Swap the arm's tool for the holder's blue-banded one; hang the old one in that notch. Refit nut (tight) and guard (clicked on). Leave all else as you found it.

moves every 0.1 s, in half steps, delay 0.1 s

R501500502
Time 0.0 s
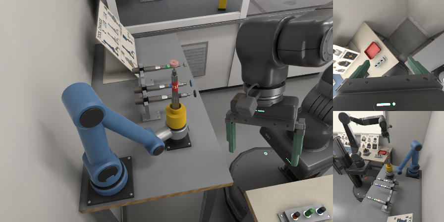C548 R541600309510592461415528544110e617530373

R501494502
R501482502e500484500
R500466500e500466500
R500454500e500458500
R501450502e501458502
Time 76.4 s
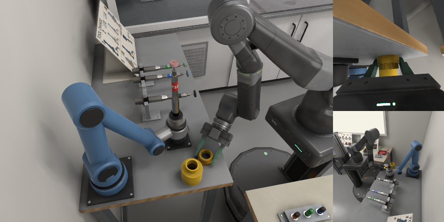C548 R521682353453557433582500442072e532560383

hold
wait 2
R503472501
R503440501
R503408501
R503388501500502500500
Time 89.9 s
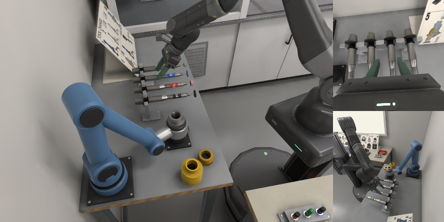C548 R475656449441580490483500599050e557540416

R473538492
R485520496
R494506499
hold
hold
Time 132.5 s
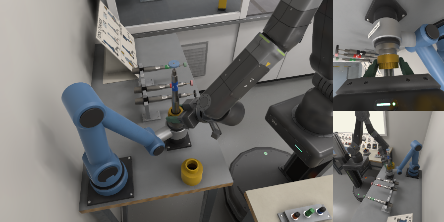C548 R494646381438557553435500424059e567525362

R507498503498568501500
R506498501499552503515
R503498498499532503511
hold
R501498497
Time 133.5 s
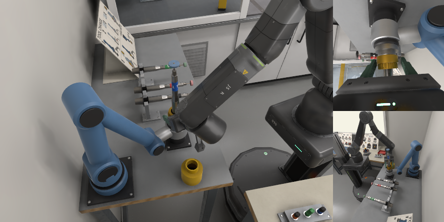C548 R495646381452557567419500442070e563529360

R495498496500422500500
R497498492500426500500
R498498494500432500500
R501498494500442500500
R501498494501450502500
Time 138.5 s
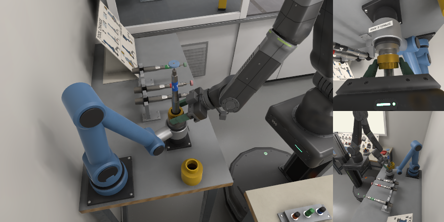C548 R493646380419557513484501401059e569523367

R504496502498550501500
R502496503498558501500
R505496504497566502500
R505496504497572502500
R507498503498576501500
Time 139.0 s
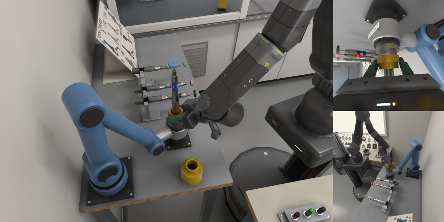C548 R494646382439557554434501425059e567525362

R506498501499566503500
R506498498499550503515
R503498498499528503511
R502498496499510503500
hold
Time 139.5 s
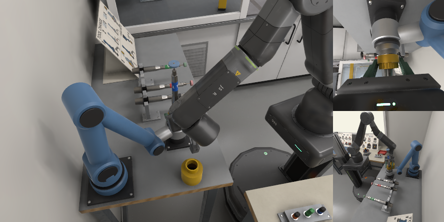C548 R496647382470558576407500463061e559532359

hold
hold
R499498503500498500500
R499498503500484500500
R498498501501464502500
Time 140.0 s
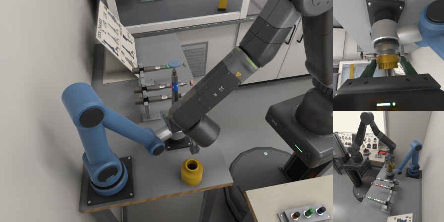C548 R495647382468558575408500461070e559532359

R496496498501442502500
R495496496500426500500
R497498495500422500500
R498498494501428502500
R500498493500434500500
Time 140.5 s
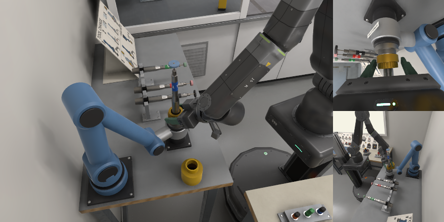C548 R494646381431557544446500416070e567525362

R500500493500442500500
R499498496501450502500
R499498496501454502500
R501496494501454502500
R501496494501452502500
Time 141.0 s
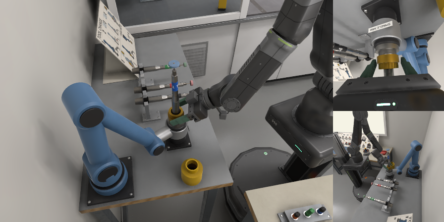C548 R493646379418557505494500400070e569523367

R500498493500450500500
R502498492500448500500
R503498493499446503500
R503498493499444503500
R504498492498442501500
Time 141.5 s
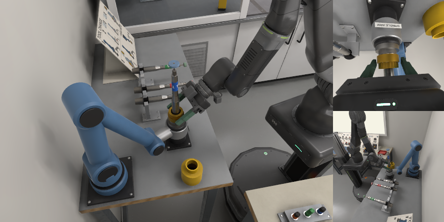C548 R494646378425557466541500409070e564526381

R505498494498440501500
R505496494499436503500
R505496494499430503500
R507496496499426503500
R508498497500422500500
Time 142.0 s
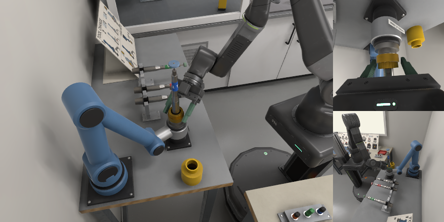C548 R495646376462557427589500454070e559533406

R511498498500418500500
R510500500500426500500
R507498503498446501500
R503496501498468501460
R502496499498488501460
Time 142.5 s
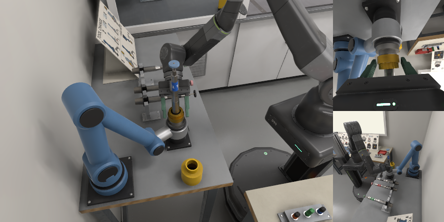C548 R497647376506557418600500507070e551542411

R503498498500498500460
R502498499
R502498499501500502460
R502498499501500502490
R502498499499500503490
R502498499498500501490
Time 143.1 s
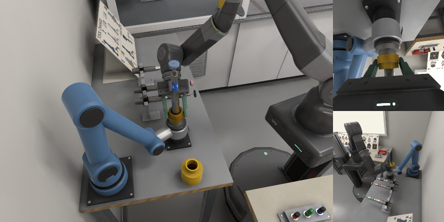C548 R497646376508557418600500510058e550544412

hold
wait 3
R499498498501520502500
R496498498501542502500
R493496497499562503500
R492496498499574503500
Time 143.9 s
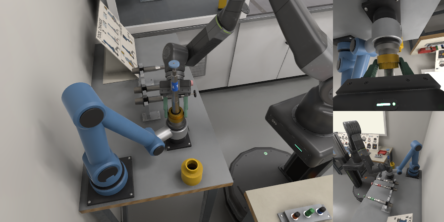C548 R497646376495557418600500494058e553541411

R491496501500576500500
R492496503500572500500
R494496502500568500500
R495496503502564499500
R497496502502560499500
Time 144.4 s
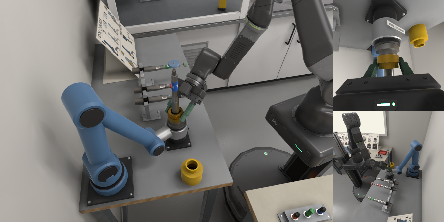C548 R494647377440557444568500427058e561529394

R497496502500558500500
R499496503500554500500
R499496503500552500500
R499496503500550500500
R501496504498548501500
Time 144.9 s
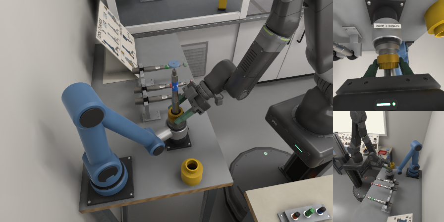C548 R493647379420557483521500402058e565525373

R502496503498548501500
R502496503498548501500
R502498503498546501500
R504498502498546501500
R504496502498550501500
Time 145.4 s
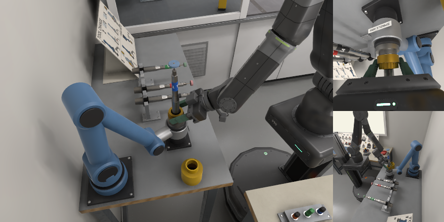C548 R493647380420557521475501403058e569523365

R504496502498558501500
R505496504498564501500
R505496504498572501500
R507498503498578501500
R507498500499566503500
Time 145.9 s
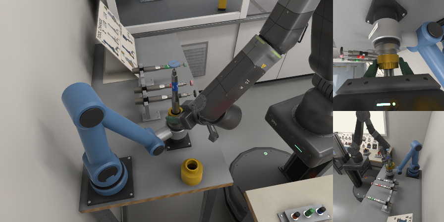C548 R494647382443558559428501430058e565527361

R506498498499548503514
R505498497499528503512
hold
hold
hold
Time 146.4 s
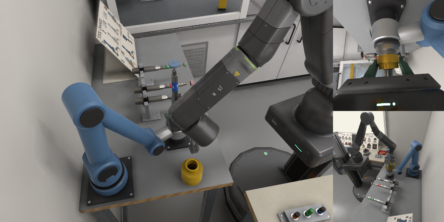C548 R496647382470558576407500463070e558532358

R500498500500500500500
R501498502500500500500
R498498501500484500500
R497498499501464502500
R497496499501442502500
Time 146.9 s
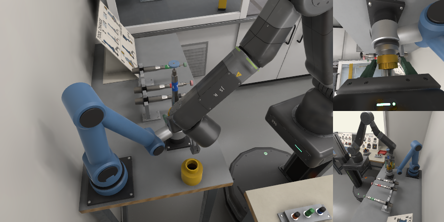C548 R495647382463558573411500455070e561530359

R495496496500424500500
R497498495498422501500
R498498494498428501500
R498498494500434500500
R501500494501442502500
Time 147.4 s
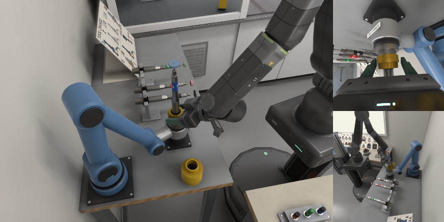C548 R494646380426557534458499409070e569523365

R501498494501450502500
R498496494501454502500
R499496496501454502500
R501498494501452502500
R500498493501450502500
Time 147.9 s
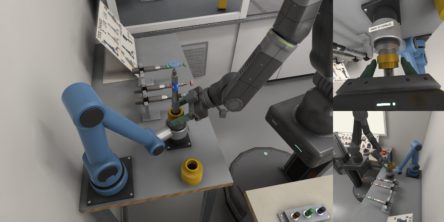C548 R493647379418557501499500400070e568524368

R502498492500448500500
R503498493498446501500
R503498493499444503500
R504498492499442503500
R504496492499440503500
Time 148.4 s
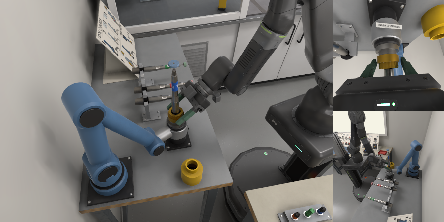C548 R494647377429557458551500414070e562528390

R505496494498436501500
R507498496500432500500
R508498497501426502500
R508498497499422503500
R509498499498418501500
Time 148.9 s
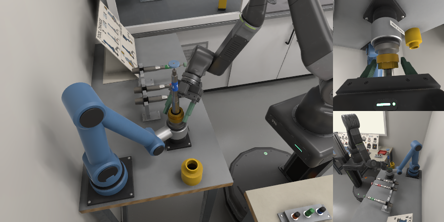C548 R495647376468558425592500461070e557536408

R509498499500424500500
R507498500500446500500
R504496499498470501460
R503496501498488501460
R502498499500496500460
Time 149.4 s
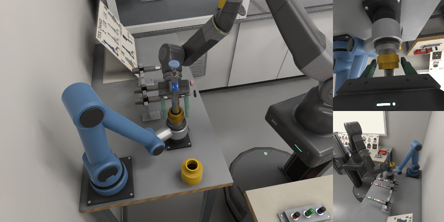C548 R497647376507557418600500509070e550544412

R502498499500500500460
R502498499500500500490
R502498499500500500490
R502498499500500500490
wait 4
R499498498500520500500
R496498498500542500500
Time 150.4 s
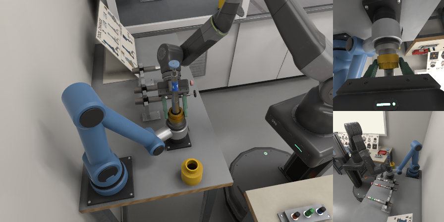C548 R497647376507557418600500508058e551543412

R493496497499564503500
R492496498499576503500
R490496500500578500500
R491496501500574500500
R494496502500568500500
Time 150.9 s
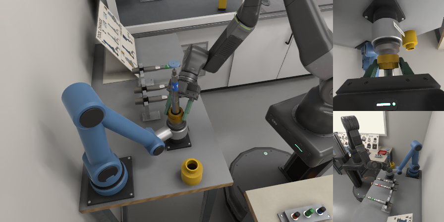C548 R495647377455557431584500446058e560532402

R497496502500562500500
R497496502500558500500
R497496502500556500500
R498496501498554501500
R499496503498552501500
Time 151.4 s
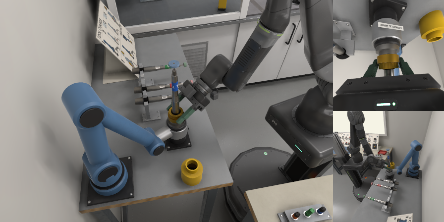C548 R494647378426557464544500410058e562527385

R499496503498550501500
R501496504498548501500
R502496503498546501500
R502496503498546501500
R502498503497546499500
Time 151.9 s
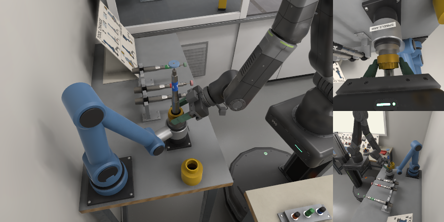C548 R493647380418557506493501400058e568524366

R504498502497548499500
R502496503498550501500
R502496503498558501500
R505496504498568501500
R505498504498576501500
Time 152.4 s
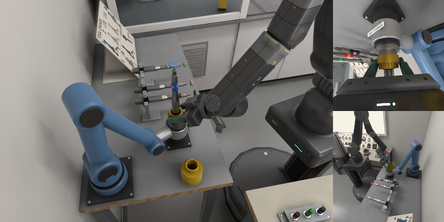C548 R494647381431557545445500416058e567525362

R506498505498584501500
R507498503498572501500
R504498499498548501500
R503498501500528500500
hold
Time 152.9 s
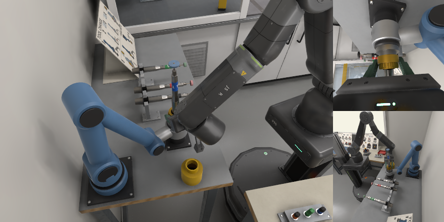C548 R496647382466558574409500458059e560532359

R500498500499504503500
hold
R500498500501504502514
R500498500501504502510
hold
hold
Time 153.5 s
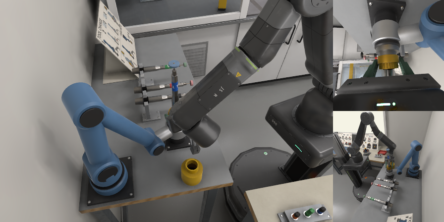C548 R496647382469558576407500462068e558532358

hold
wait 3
R501498502
R501498504
hold
hold
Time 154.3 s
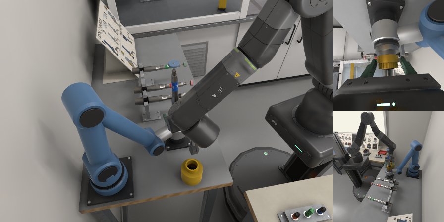C548 R495647382470557576407500463069e558533359

R502498496
R510496479
R520494458498498501530
R526494434500484500500
R528496420500470500500
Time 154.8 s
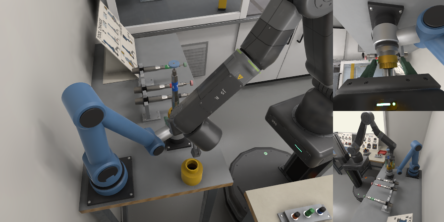C548 R497646377469558576407500463069e560532356

R522502425500452500500
R513508441500436500500
R506510452500428500500
R509510456498426501500
R510512457498426501500
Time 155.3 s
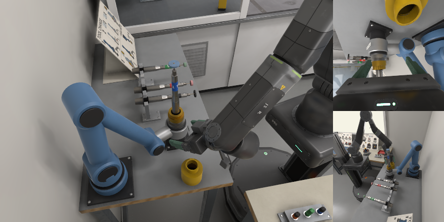C548 R501648359437557553436500423099e570527349

R510516462501428502500
R509516467501434502500
R513516472500438500500
R512514475500440500500
R512514475501440502500
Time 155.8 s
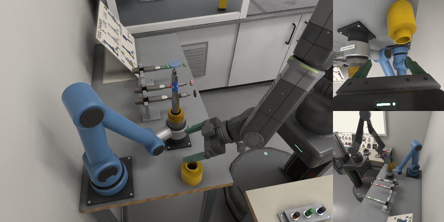C548 R504652349418557503496500400099e572526347

R513514472501440502500
R516514470498438501500
R519514470498436501500
R519514478498444501500
R515510483498456501500
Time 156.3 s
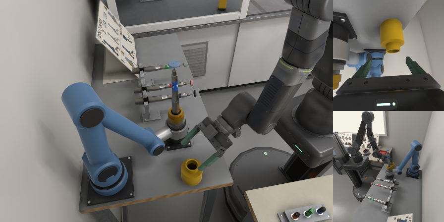C548 R508657341430558458551500414099e561532353

R508504490499476503500
R502498496499492503500
hold
hold
hold
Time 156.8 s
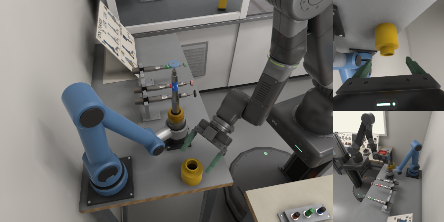C548 R510658339440557445567500426099e556535360

hold
R495520496
R490544492
R484562487
R485570486
R489558488
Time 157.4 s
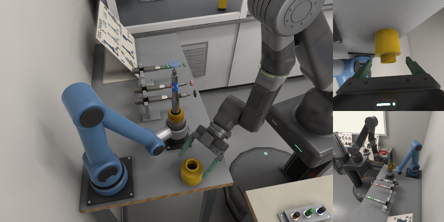C548 R507667337440557445567500426099e548543356

R496536493
R499520498
R500514500
R500508500
R502502499
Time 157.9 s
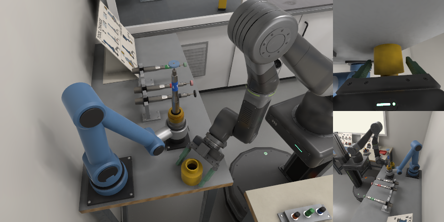C548 R505678336439557445567500426099e540554352

hold
R503498501500498500460
R501498502500500500460
R501498502500500500460
R502498499500500500460
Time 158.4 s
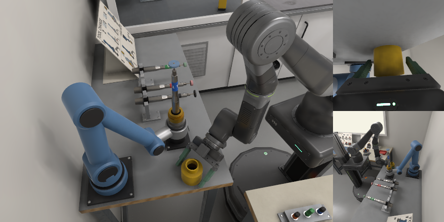C548 R505678336440557445568500426091e540554352

R502498499500500500460
R502498499500500500490
R501498502500500500490
R501500502500500500490
hold
